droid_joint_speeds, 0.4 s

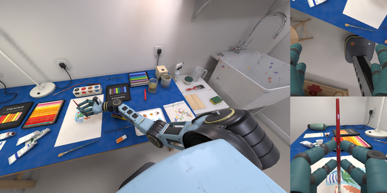R joints 26 -9 -14 57 93 -44 -7, 614 89 118, 50 87 0, 87 -50 0, 3, tips 19 -10 131, 19 10 131, -19 10 131, -19 -10 131. L joints 120 57 -90 87 106 -115 123, 465 329 404, 0 0 -100, 0 -100 0, 112, tips 19 66 131, 19 -66 131, -19 -66 131, -19 66 131. Torso joints 655. Base. Head -34 49. Camera 118 -42 613, 54 -37 -75, -56 -83 0

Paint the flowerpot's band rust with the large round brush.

[-0.01, 0.02, 0.00, 0.02, 0.00, -0.01, 0.01, 1.00, 0.000, 0.000, 0.000, 0.000, 0.000, 0.000, 0.000, 0.000, 0.000, 0.000, 0.000, 0.000, 0.00, 0.00, 0.00, 0.00, 0.00, 0.00, 0.00, 0.00, 0.000, 0.000, 0.000, 0.000, 0.000, 0.000, 0.000, 0.000, 0.000, 0.000, 0.000, 0.000, 0.000, 0.000, 0.000, 0.000, 0.00, 0.00]
